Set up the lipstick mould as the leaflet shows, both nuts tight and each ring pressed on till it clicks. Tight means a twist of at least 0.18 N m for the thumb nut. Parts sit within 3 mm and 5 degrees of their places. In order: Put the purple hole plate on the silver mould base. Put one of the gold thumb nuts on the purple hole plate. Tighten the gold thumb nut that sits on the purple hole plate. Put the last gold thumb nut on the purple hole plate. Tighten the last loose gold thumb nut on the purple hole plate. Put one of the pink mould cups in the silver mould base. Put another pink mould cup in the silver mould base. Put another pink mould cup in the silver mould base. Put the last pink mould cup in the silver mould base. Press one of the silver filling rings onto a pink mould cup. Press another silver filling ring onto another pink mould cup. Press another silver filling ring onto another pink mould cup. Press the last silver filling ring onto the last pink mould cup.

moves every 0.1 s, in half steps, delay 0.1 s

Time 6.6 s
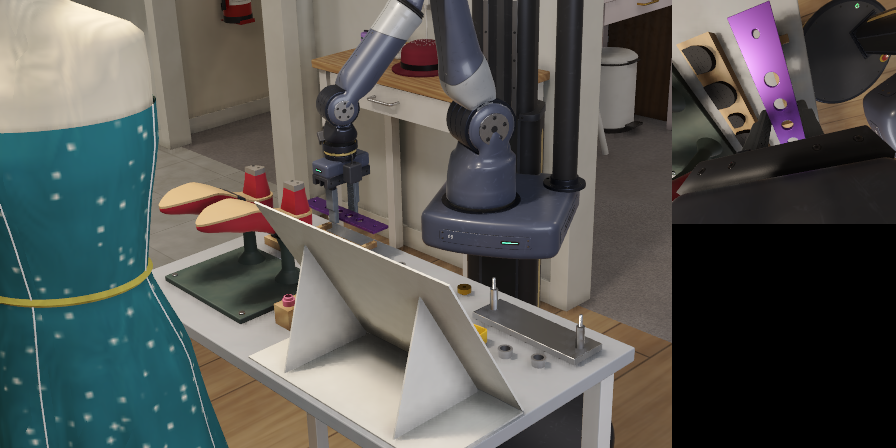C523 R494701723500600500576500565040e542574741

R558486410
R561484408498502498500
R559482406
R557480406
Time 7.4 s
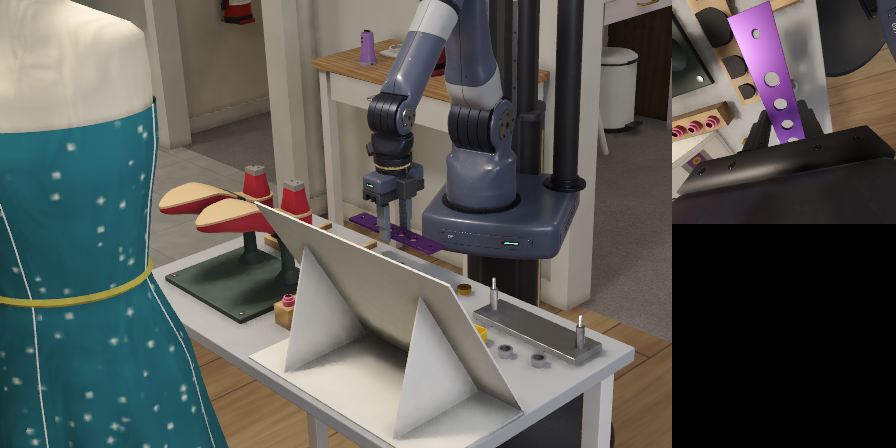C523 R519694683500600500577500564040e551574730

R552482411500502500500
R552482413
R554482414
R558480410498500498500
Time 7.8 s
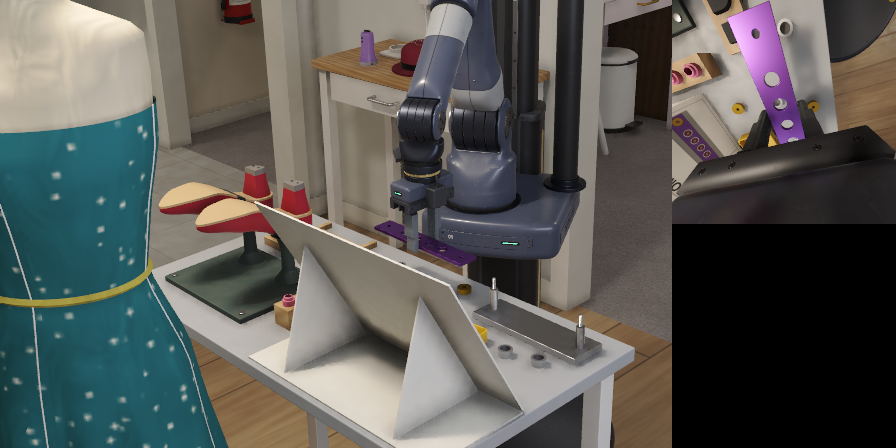C523 R530691663499600501577500563040e554576722

R556482412
R556484410
R556490414
R551498427
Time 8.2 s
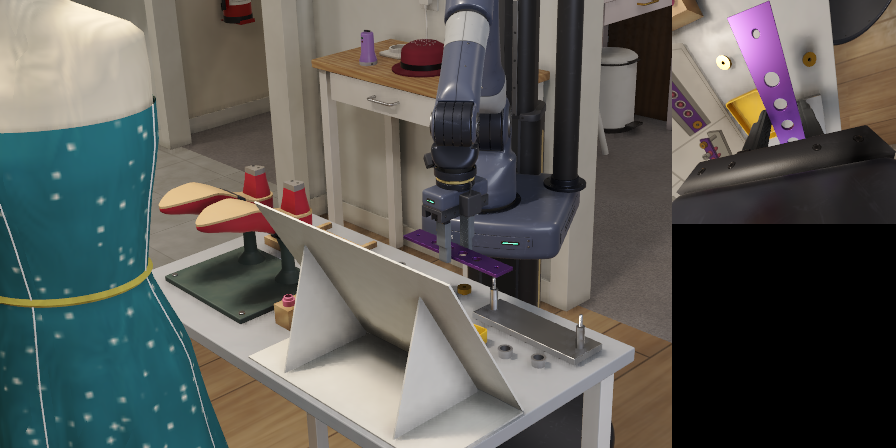C523 R543687643500600500577500563040e557580711

R533512451
R516520476
R503518494
R500510502
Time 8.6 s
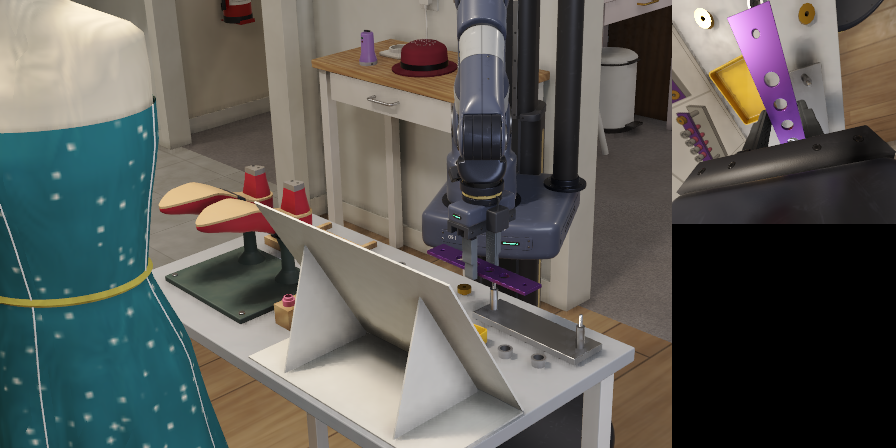C523 R550689631500600500577500563040e559585702

R498504504500502500500
hold
hold
hold
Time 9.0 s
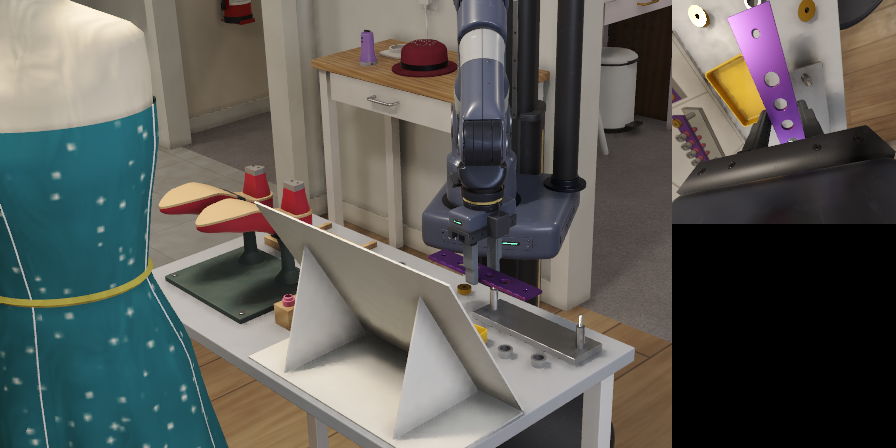C523 R550691631500600500578500563040e559585701

hold
hold
hold
R498496504
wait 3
R522500494
R547502485
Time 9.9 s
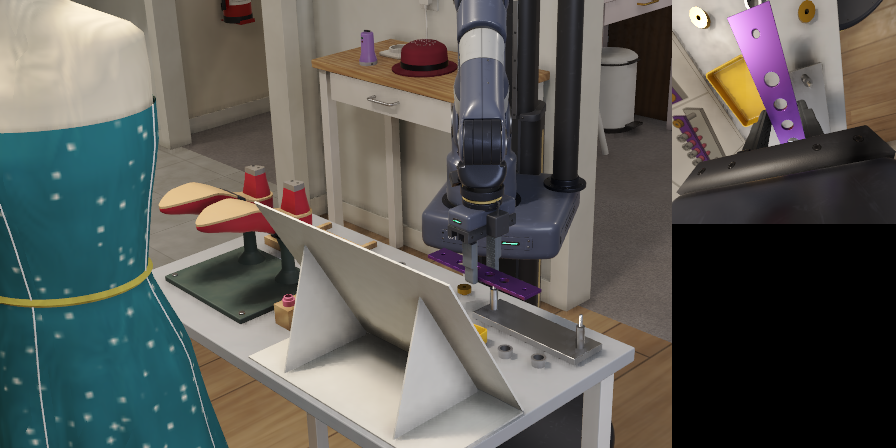C523 R550691632500600500578500563040e559585702

R570502479
R580500474
R568508479
R547516485500498498500
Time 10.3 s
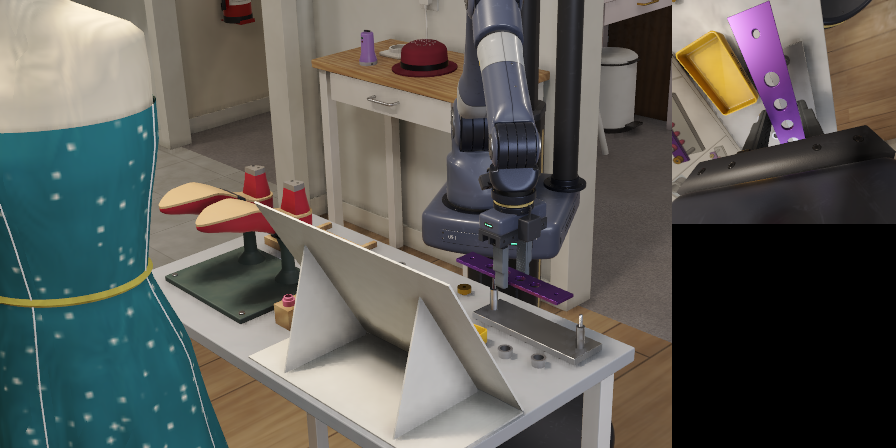C523 R564692627499600500578500563040e565587698

R525520492
R508516499
R500508502
R498502502
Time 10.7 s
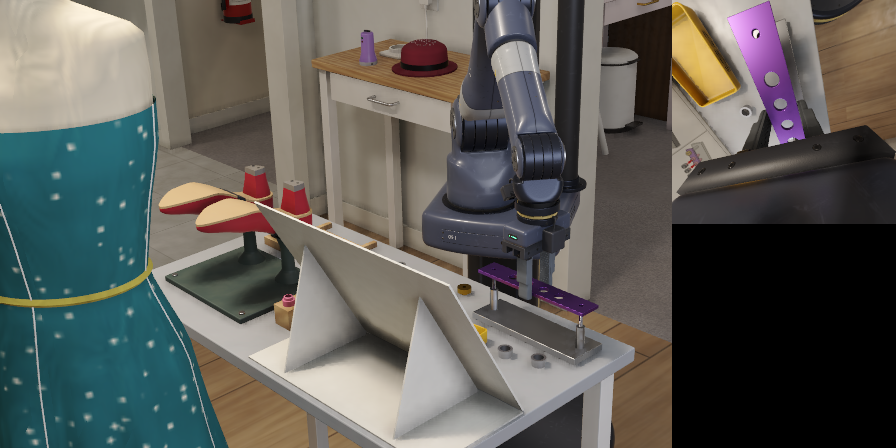C523 R571696624500600501577500563040e568590695

hold
hold
hold
R498500504
R498504504
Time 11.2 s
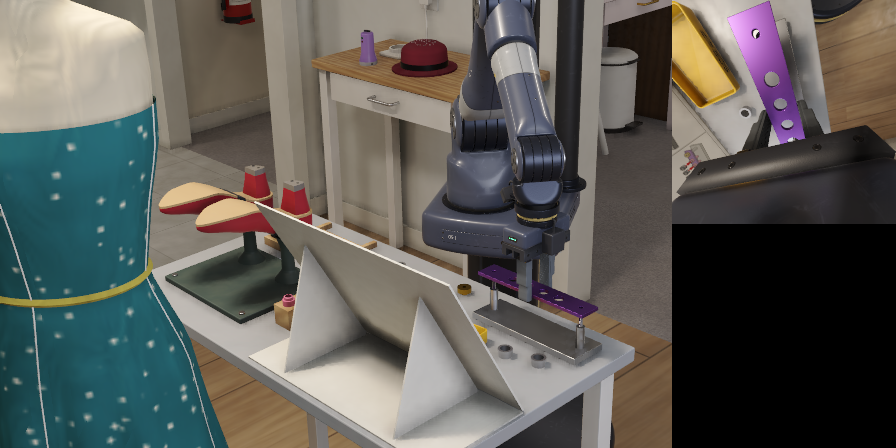C523 R571696624500600500577500563040e568590694

R498506504
R500506504
R500506502
R498508500
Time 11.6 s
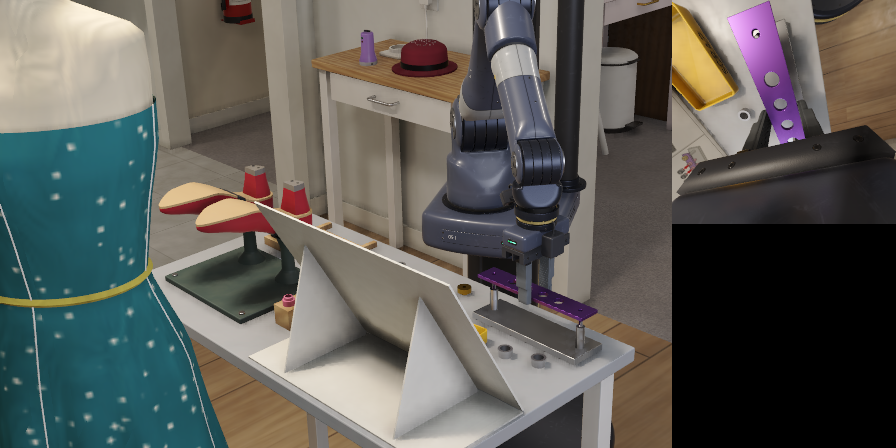C523 R571698625500600500577500563040e568590694

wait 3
R498502500
R500494500
R500492500
R500492498
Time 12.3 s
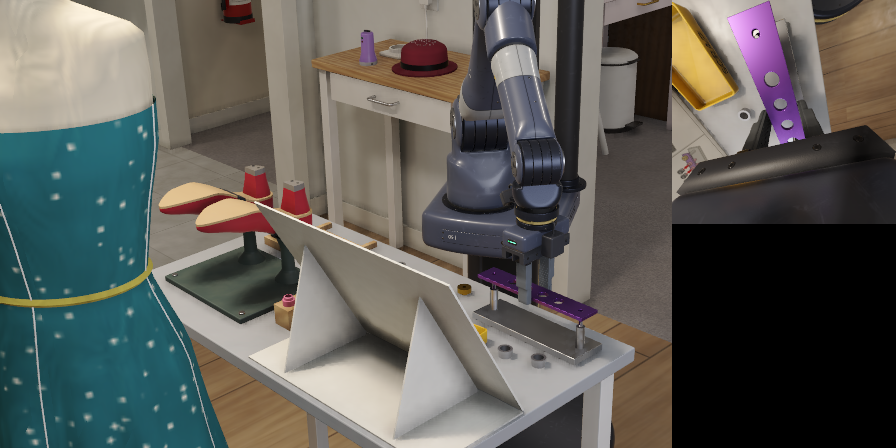C523 R571698625500600501577500563040e568591694

R500498498
R498506500
R498510504
R500510504
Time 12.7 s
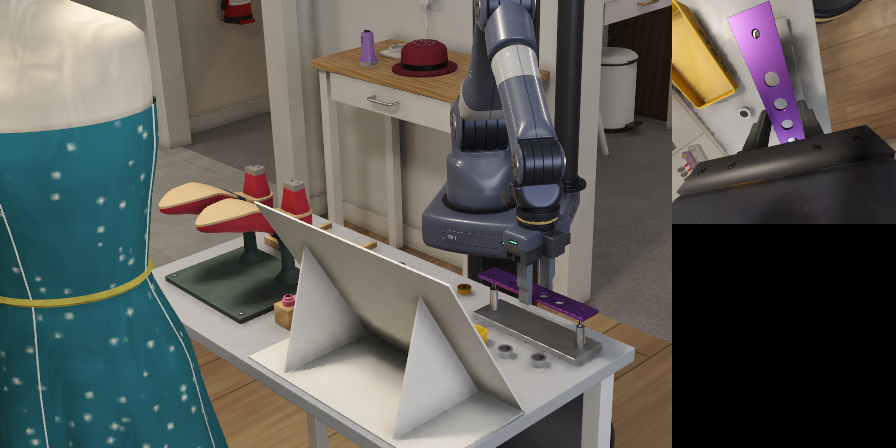C523 R571698624500600500577500563040e568591694

R500504504
hold
hold
hold
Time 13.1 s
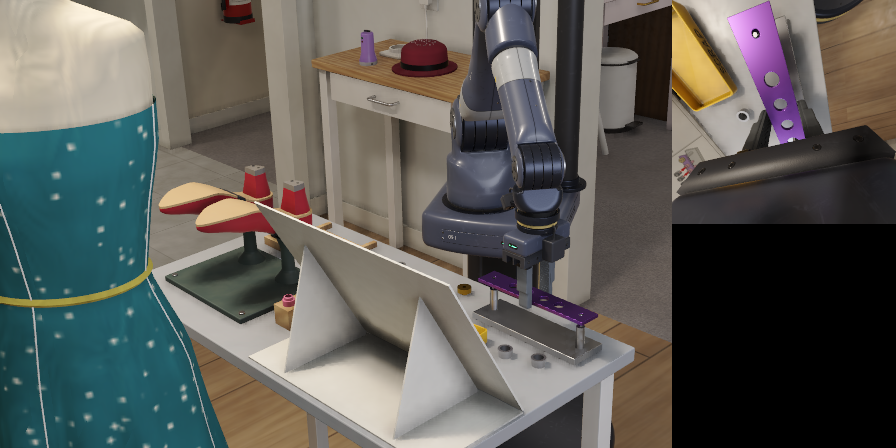C523 R571699624500600500577500563040e568591693

R498506500
R498514500
R498516500
R500514502
